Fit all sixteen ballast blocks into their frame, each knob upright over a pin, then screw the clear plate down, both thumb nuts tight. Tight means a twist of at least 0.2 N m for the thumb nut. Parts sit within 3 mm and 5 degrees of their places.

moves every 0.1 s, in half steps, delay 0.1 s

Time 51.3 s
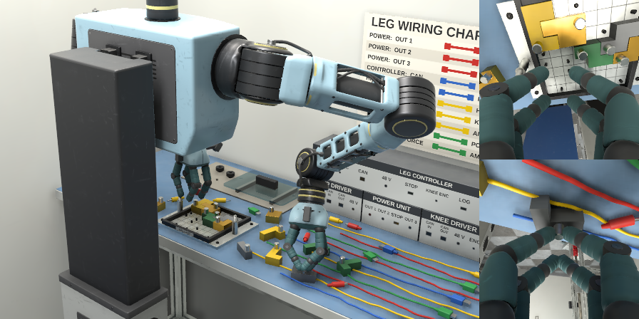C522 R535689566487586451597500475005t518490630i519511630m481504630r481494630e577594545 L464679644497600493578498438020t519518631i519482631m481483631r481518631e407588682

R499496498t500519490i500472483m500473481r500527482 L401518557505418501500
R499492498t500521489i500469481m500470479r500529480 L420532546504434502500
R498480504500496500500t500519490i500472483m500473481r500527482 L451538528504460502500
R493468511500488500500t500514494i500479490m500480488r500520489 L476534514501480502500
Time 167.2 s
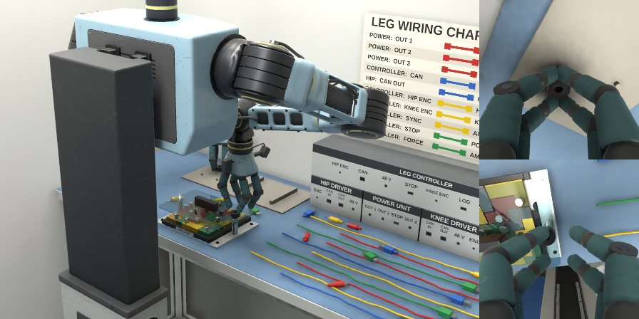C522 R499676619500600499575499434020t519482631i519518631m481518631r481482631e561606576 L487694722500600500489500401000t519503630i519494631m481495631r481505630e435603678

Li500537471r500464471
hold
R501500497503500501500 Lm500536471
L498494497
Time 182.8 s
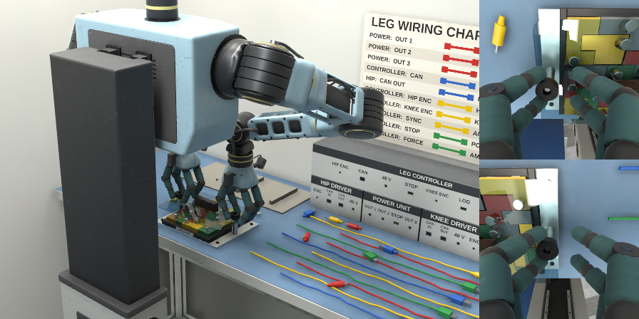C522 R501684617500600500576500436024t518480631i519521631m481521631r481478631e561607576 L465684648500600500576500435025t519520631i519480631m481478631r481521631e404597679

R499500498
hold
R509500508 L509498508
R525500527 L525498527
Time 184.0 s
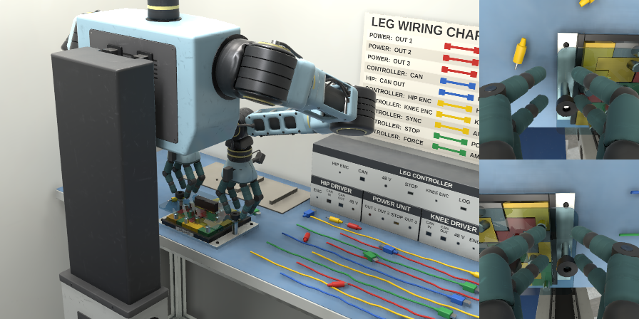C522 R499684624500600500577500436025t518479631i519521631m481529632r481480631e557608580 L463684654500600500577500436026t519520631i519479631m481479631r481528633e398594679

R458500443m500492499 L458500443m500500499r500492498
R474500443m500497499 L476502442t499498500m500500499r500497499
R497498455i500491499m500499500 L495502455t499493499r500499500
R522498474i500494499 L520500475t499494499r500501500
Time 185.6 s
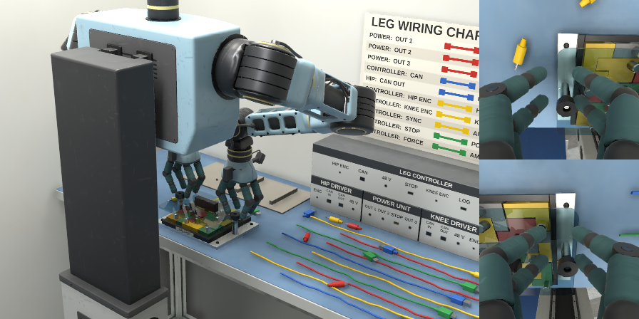C522 R499685624500600500577500436026t519479631i519521631m481529632r481479631e557607580 L463684654500600500577500436026t519521631i519480631m481480631r481529632e398594678

R468496456m500491499 L468498456r500491499
R493496465m500496500 L493498465r500497500
R503488468i500494499m500499500 L503490466t499496499
R503476477i500493499 L502476476t498496499r500501500
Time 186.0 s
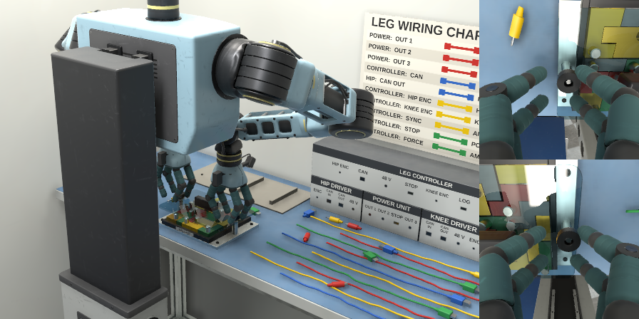C522 R495684617500600500577500436029t519479631i519524631m481520631r481479631e558608579 L459684647500600500577500436028t519523631i519480631m481480631r481520631e398595678

R501474490i500494499m500501500 L501474490t499496499
Ri500498500 L502484499t499499500
hold
Ri500501500 Lt500501500
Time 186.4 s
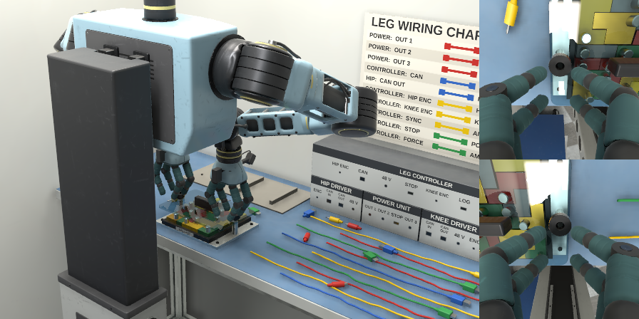C522 R495680616500600500576500436024t519479631i519520631m481521631r481479631e559607578 L459680646500600500577500436025t518520631i519480631m481480631r481521631e398594678

Ri500501500
hold
hold
hold
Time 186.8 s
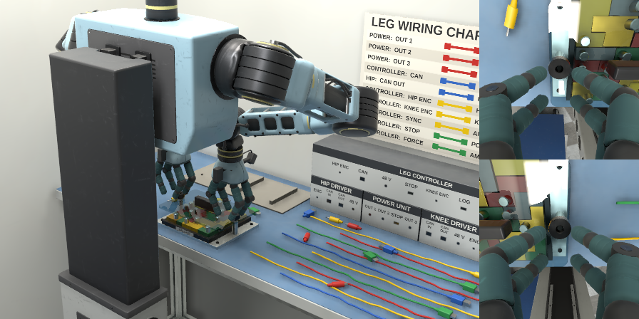C522 R495680616500600500576500436025t519479631i519521631m481521631r481479631e559607578 L459680646500600500577500436025t518521631i519480631m481480631r481521631e398594678

R502498496
hold
hold
hold
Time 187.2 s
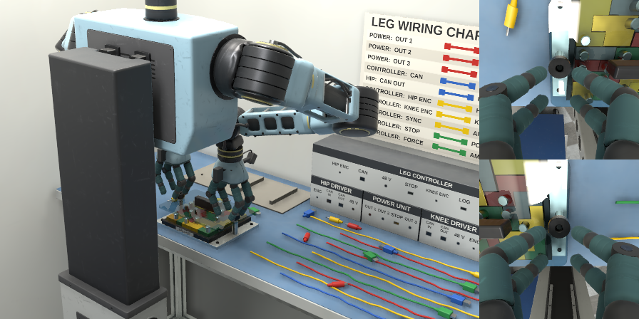C522 R495680616500600500576500436025t519479631i519521631m481521631r481479631e559606578 L459680646500600500577500436025t518521631i519480631m481480631r481521631e398594678

hold
R501498497500488500500t500505500i500495500m500495500r500505500 L501498495500488500500t500496500i500505500m500505500r500495500
R502498496500478500500 L503498494500478500500
R503500494500470500500i500495500m500495500r500505500 L504498495502472499500t500496500i500505500m500505500r500495500
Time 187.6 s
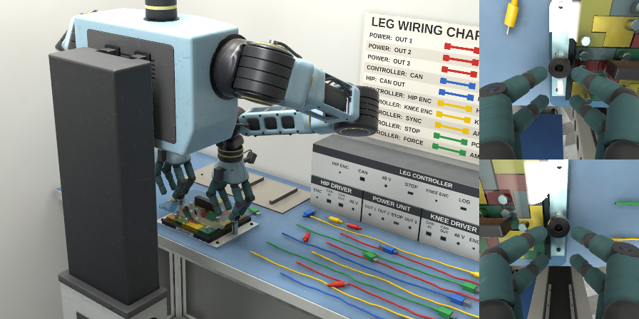C522 R496680616500600500580500440019t519482631i519518631m481518631r481482631e560606578 L460680646500600500580500441020t518518631i519483631m481483631r481518631e398595678

R503500494500470500500i500496499m500496499r500505499 L504500495502470499500t500499500i500503499m500503499r500497499
R504500495500470500500t500508497i500488495m500488495r500513495 L504500495500470500500t500492497i500513495m500512495r500487495
R504498495502470499500t500503499i500496498m500495498r500505498 L504498495500468500500t500498500i500505499m500504499r500496499
R504498495502468499500t500506498i500491497m500491497r500509497 L504498495500468500500t500494498i500510496m500510496r500490496
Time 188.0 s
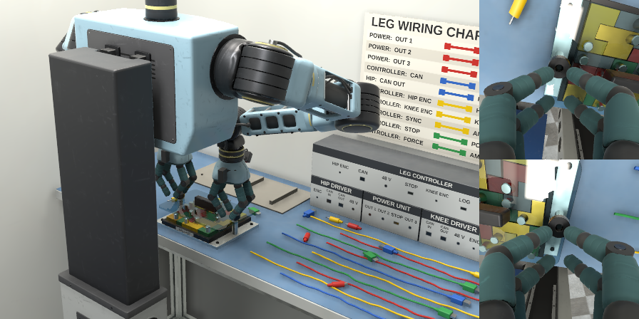C522 R496680615500600500591500459005t519488629i519509628m481509628r481491629e560604579 L461680645500600500591500459006t518513630i519491629m481491629r481510629e398596678

R504500495500468500500t500497502i500505503m500505503r500494503 L504498495500468500500t500502501i500498501m500498501r500502501
R505500497500468500500i500506503 L506498494500470500500t500502501i500493502m500494502r500506502
R505500497500470500500 L505500497500472500500i500492503r500507503
R504502495500480500500 L503502498501480502500m500495502
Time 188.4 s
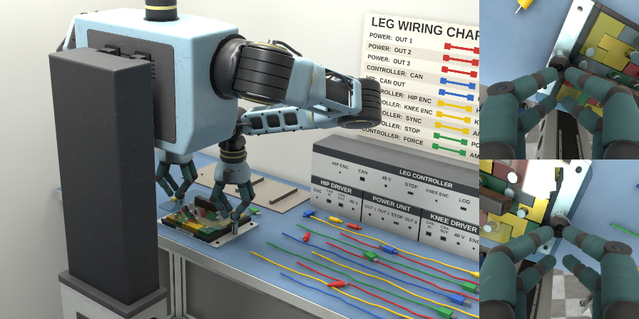C522 R497680615500600500597500477012t519486631i519514631m481514631r481486631e561602579 L461680645500600500597500477012t518514630i519487630m481487630r481514630e398597678

R502506496 L501506497
R501512497m500501500r500499500 L501510497
R499514498 L501514497
hold
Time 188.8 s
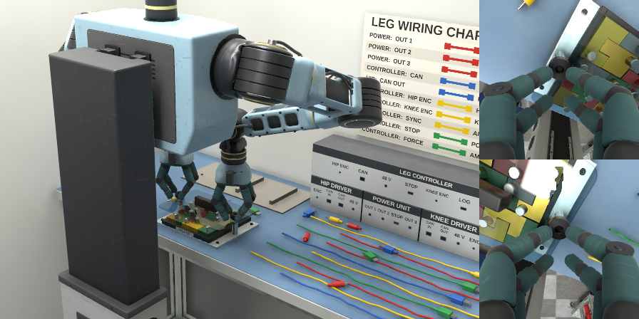C522 R497682615500600501598500479012t519486631i519515631m481515631r481485631e561602579 L462682645500600500598501479013t518514630i519486631m481485631r481514631e399598678

Lt500501501
R501508497
hold
Lt501501501
Rt500502501i500497501m500497500r500504500 Lt500498501i500503501m500503500r500497500
R501510497t500507497i500490496m500488495r500512495 L499510498t500493497i500512496m500512495r500487495
R501514497t500514494i500478490m500477489r500523489 L499512498t500484493i500524488m500525488r500475488
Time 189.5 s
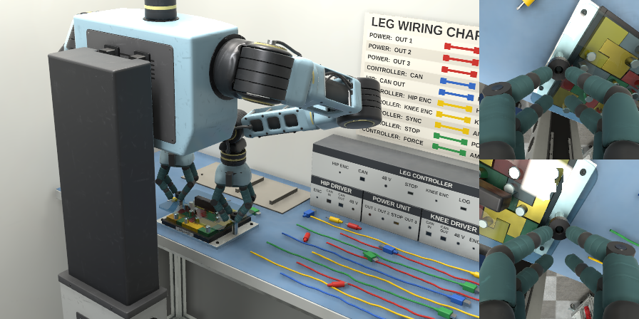C522 R497682615500600501598500479012t519486631i519515631m481513631r481487631e561602579 L462682645500600501598500479012t518513631i519485631m481487631r481513631e400598678

R501516497t500519491i500472485m500473485r500526485 L499516498t500479489i500531482m500529483r500472483
R501518497t500516493i500475488m500481490r500519490 L499518498t500483492i500527485m500520488r500480488
Ri500476488m500483490r500517490 L497518499497500499500t500484493i500526487m500518490r500482490e504502500
R499520498497502502500i500477489m500484491r500517491 L497520499497502499500t500485493i500525487m500517490r500483490
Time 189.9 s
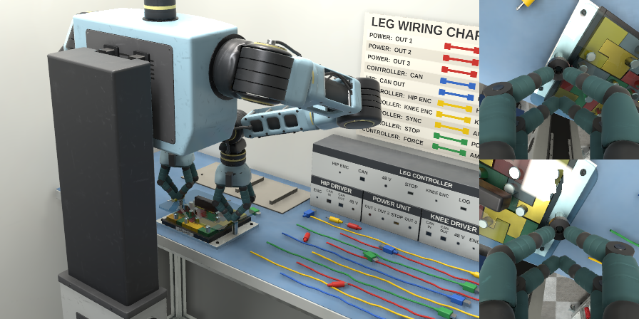C522 R497682615501600502598500479008t519488630i519513630m481505628r481495628e561602579 L462682645500600502598500479008t518511630i519487630m481495628r481505628e400598678

R497520499497516502500t500515494r500516491 L496520500496516500500i500524488m500516491
R496520500497532502500t500514494i500478489 L493520500497532502500r500484491
R494520501496542500500i500478490m500485492 L492520502497542502500t500486494i500524489
R494520501494546501500r500515492 L490518503496546500500r500483491
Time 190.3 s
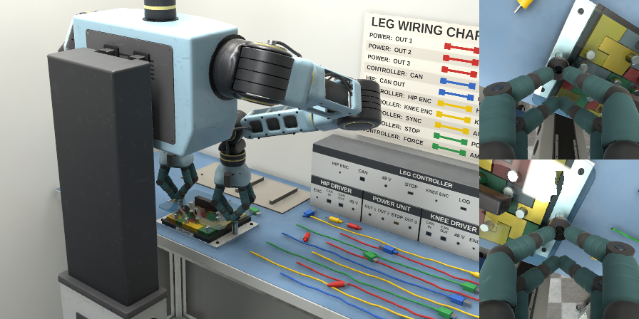C522 R497682615501600503595500468008t518488630i519513630m481505628r481495628e560604579 L461682645500600503595500468008t519511629i519487630m481495628r481505628e400597678

R494520501495548503500 L491518505494548501500
R494520501495548503500 L491518505495548503500
R494520501495548503500m500484491r500516491 L493518504497548502500
R494520501495548503500e489520497 L494518506497548502500
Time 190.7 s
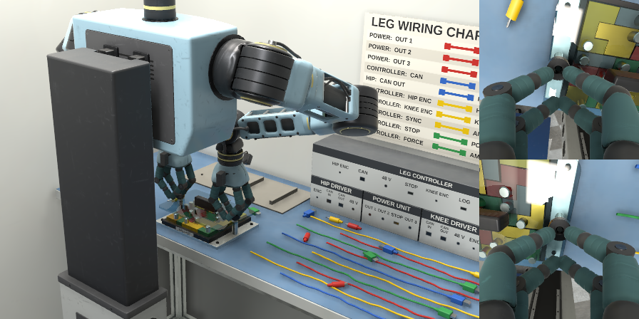C522 R496682616501600502582500443008t518488630i519513630m481505628r481495628e559607578 L460682645501600502582501443008t520511629i519487630m481495628r481505628e399596678

R495520503497550502500 L494518506497548502500
R495520503498550504500 L495518507495550503500
R495520503496550505500 L495518507495550503500
R495520503496550505500 L496518509497550502500e507492505
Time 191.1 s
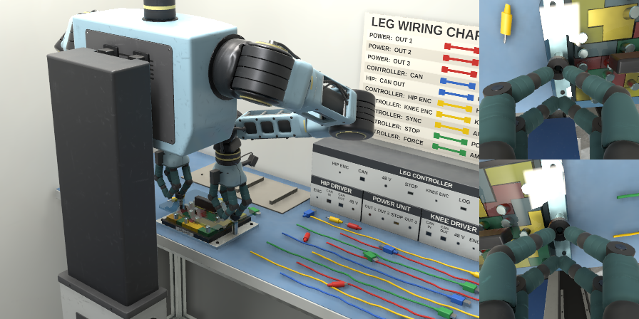C522 R494682617502600502560500420008t517488630i519513629m481505628r481495628e558609578 L459682646501600502560501420008t520511629i519487630m481495628r481505628e398594678

R495520503496550505500 L498520508497550502500
R496520505498550504500 L498520508497550502500
R499520505498550504500 L501520509498550504500
R500520504498550504500 L501520509498552504500
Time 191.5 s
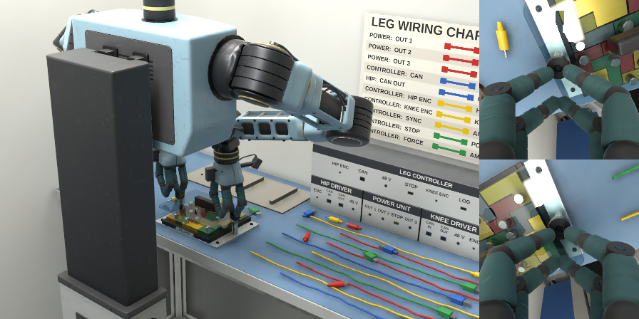C522 R493682618502600501535501406008t517488630i519513629m481505628r481495628e556612577 L457682647502600502535501406009t521511629i519487630m481495628r481505628e397592679

R501520506498550504500 L503520510498552504500
R504520507498550504500 L503520510496550505500
R506520506498550504500 L505520509498550504500
R508520507498548504500 L505520509499548505500
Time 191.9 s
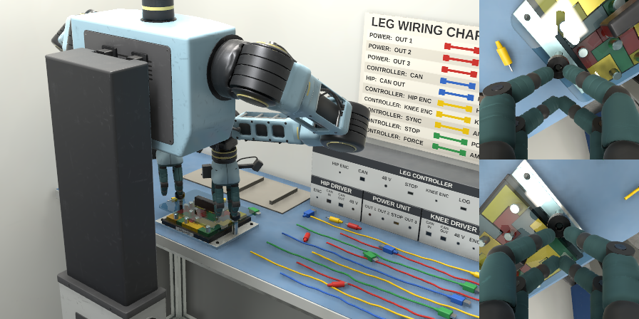C522 R492682619502600501510501401008t516488630i519513629m481505628r481495628e555615577 L457682649502600501511501401009t521511629i519487630m481495628r481505628e397590679

R509520504498534504500 L506520506499536505500
hold
hold
L509520499498506504500
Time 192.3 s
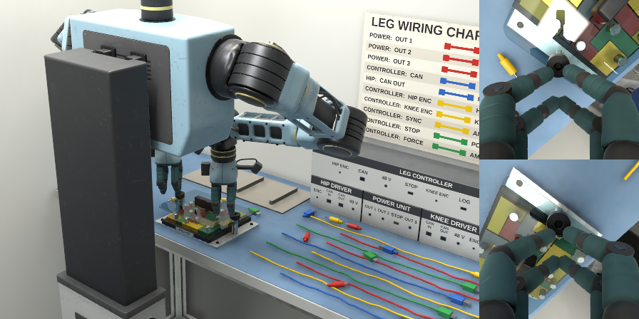C522 R492682620501600501493501400007t516489629i519512629m481505628r481495628e554617576 L457682650502600501494501400009t522511629i519487630m481495628r481505628e397590679

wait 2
R512516497i500479490
R512512497t502509497i500485494m500491495r500509495
R512508497t502499500i500499499m500505500r500495500
R513504499t502491502i500508502m500514503r500486503
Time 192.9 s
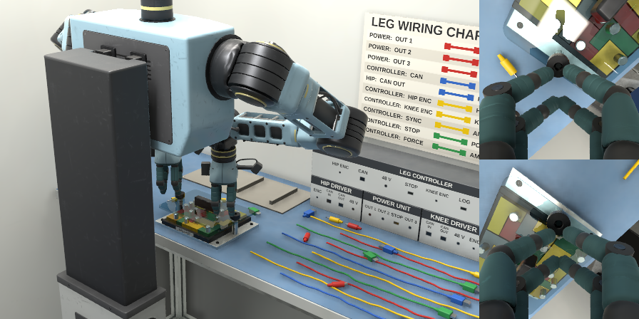C522 R492682620501600501493501400007t516489629i519512629m481506628r481494628e554617576 L457682650502600501494501400009t522511629i519487630m481495628r481505628e397590679

R513498499498504501500t502490502i500510502m500515503r500485503
R512492500t501489502i500512502
R507488500t501493501i500506501
R503488501t501499500i500502500r500498500
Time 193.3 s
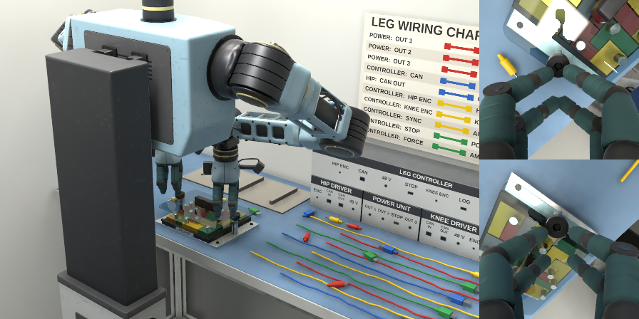C522 R493681619501600500492500400026t518478631i519521631m481520631r481480631e555616575 L457682650502600501494501400009t522511629i519487630m481495628r481505628e397590679

R503492501
Rt500502500
R505498501
hold
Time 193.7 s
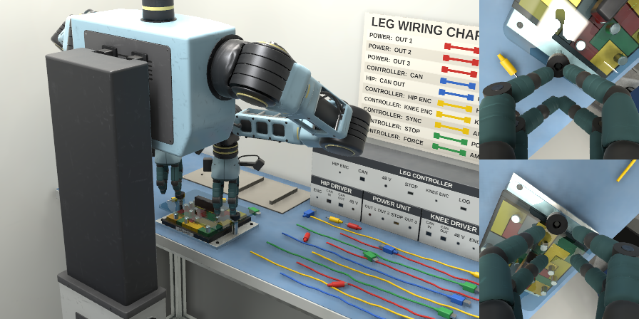C522 R493679619501600500491500400027t519478631i519522631m481521631r481479631e555616575 L457682650502600501494501400009t522511629i519487630m481495628r481505628e397590679

hold
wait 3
R505504501
R509504504
R509504504
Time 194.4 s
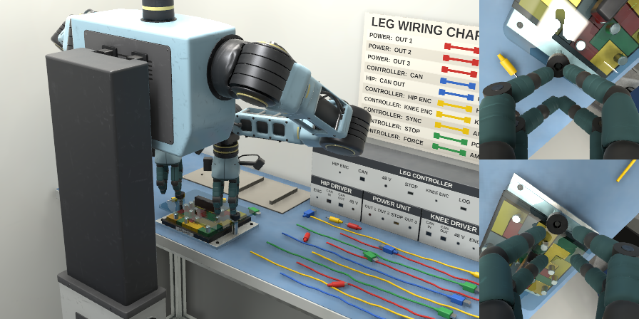C522 R493679620501600500491500400026t519479631i519521631m481521631r481479631e555616575 L457682650502600501494501400009t522511629i519487630m481495628r481505628e397590679

hold
hold
hold
R505502497501472502500t500506500i500495500m500495500r500505500
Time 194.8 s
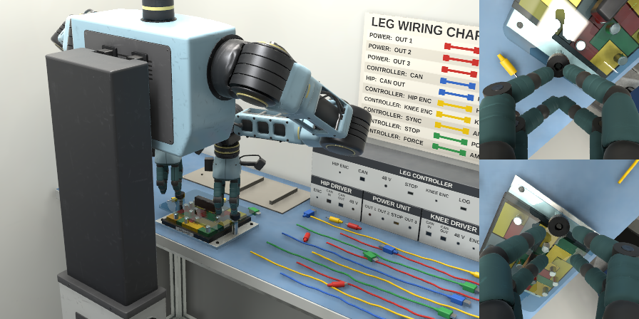C522 R494679620501600500491500400026t519479631i519521631m481521631r481479631e555615575 L457682650502600501494501400009t522511629i519487630m481495628r481505628e397590679

R505502493501444502500
R507504489500428500500m500495500
R507504489498424501500t500503499m500497499
R510502490498424501500t500507498i500491497m500491497r500509497
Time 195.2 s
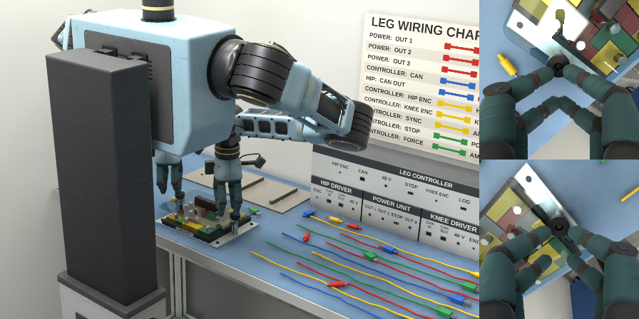C522 R494680618501600500529500404016t519485631i519517631m481516631r481484631e557612576 L457682650502600501494501400009t522511629i519487630m481495628r481505628e397590679

R510502490498424501500t500501500i500498500m500499500r500501500
R512502489498424501500
R512502493500424500500
R514502492498422501500t500498500
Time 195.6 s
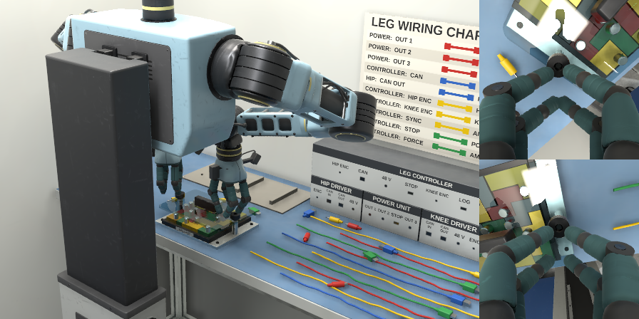C522 R495680616501600500574500433012t519486631i519514631m481514631r481486631e559608577 L457682650502600501494501400009t522511629i519487630m481495628r481505628e397590679

R515502494499422503500
R516502495499422503500
R516504495498428501500
R513506499500450500500
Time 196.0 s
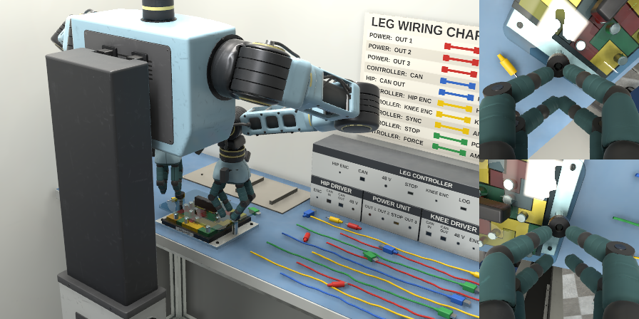C522 R497680615500600500597500474013t519485631i519515631m481515631r481485631e561604578 L457682650502600501494501400009t522511629i519487630m481495628r481505628e397590679

R509510499
R507514500
R504516500
hold
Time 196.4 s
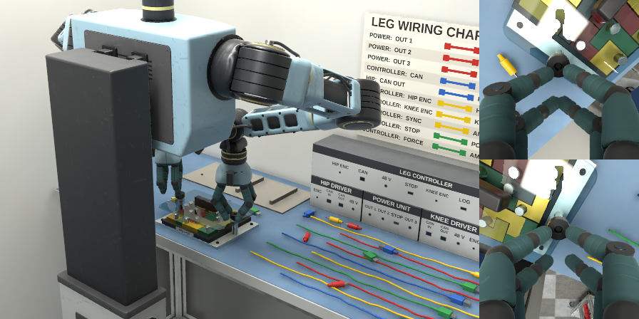C522 R497682615500600500598500480013t519485631i519515631m481515631r481485631e561603578 L457682650502600501494501400009t522511629i519487630m481495628r481505628e397590679

hold
hold
R505512501t500503499i500494498m500494498r500506498
R505514501t500512495i500480491m500479491r500521491
R505516501t500521490i500468482m500468481r500532481
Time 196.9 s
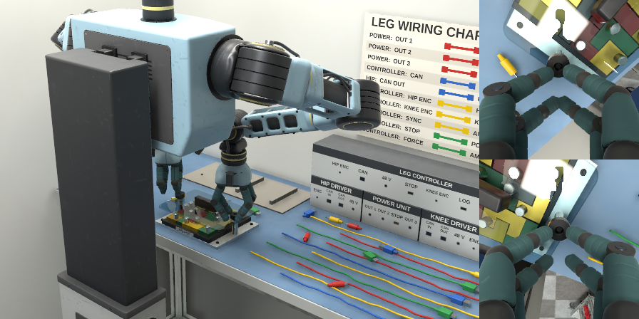C522 R497682615500600501598500480012t519486630i519514630m481512630r481488630e561603578 L457682650502600501494501400009t522511629i519487630m481495628r481505628e397590679

R505518501t500523488i500466478m500470479r500530480
R505520501t500521489i500468480m500475482r500525483
R505522501497504502500t500520490i500469481m500476484r500524484
R503522501497516502500i500469482m500477485r500523485
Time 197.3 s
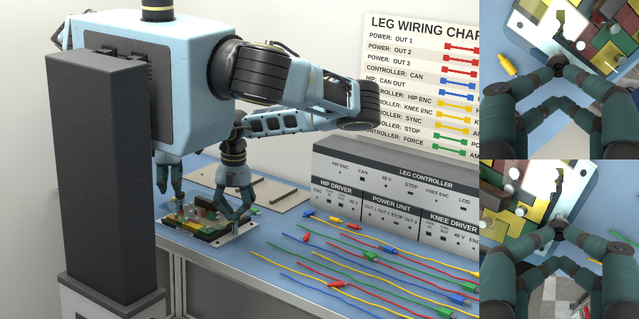C522 R497682615500600501598500480008t519488629i519512629m481505627r481495627e561603578 L457682650502600501494501400009t522511629i519487630m481495628r481505628e397590679

R501522502497532502500t500519491i500470482
R499522503497542502500i500470483r500522486
R499522503495546503500m500478486
R498522501495548503500
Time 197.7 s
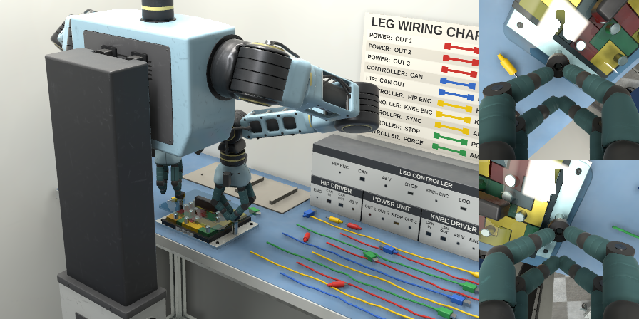C522 R497682615501600502593500463008t517488629i519513629m481505628r481495628e560606578 L457682650502600501494501400009t522511629i519487630m481495628r481505628e397590679

R497522502495550503500e488520500
R497522502495550503500
R498522504495550503500
R498522504496550505500
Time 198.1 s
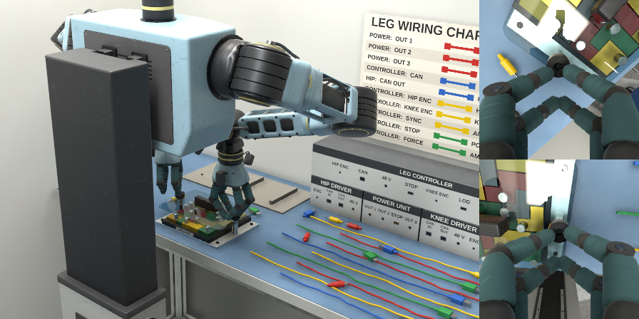C522 R496682616501600501577500436008t516488629i519513629m481505628r481495627e559608578 L457682650502600501494501400009t521511629i519487630m481495628r481505628e397590679

R498522504498550504500
R498522504498550504500
R497522502496550505500
R498522504497550506500
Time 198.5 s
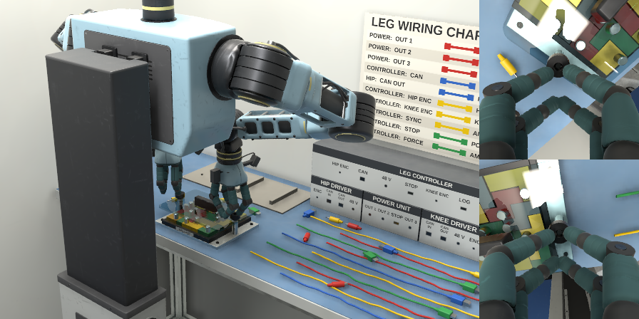C522 R495682617502600501556500417008t516488629i519513629m481505628r481495627e558610577 L457682650502600501494501400009t521511629i519487630m481495628r481505628e397590679

R498522504497548506500t503518491i500471483m500479486r500521486
R497522502499536505500
hold
hold
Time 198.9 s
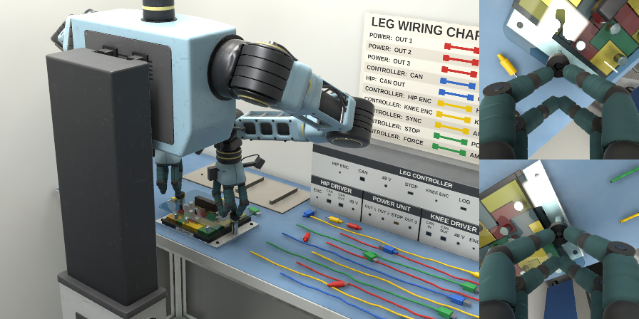C522 R495682618502600501539500408008t516488629i519513629m481505628r481495627e557612577 L457682650502600501494501400009t521511629i519487630m481495628r481505628e396590679

R496522498497506506500t503519491i500469483m500477485r500522485
hold
hold
R495518496t502519491 L509516499i500523489m500515491r500485491
R495514496t502510495i500480490m500488492r500512492 L509512499t498494497i500514494m500506496r500494496
